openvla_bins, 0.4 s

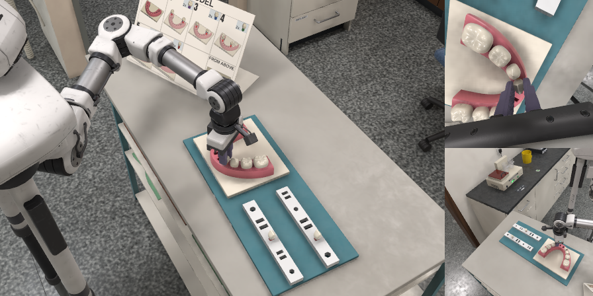R 9 24 1361, 2 66 75, -48 67 -57, 17. Base. Camera 1121, -1 -65 -76

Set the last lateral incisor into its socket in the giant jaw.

128 133 133 128 128 128 33 128 128 128
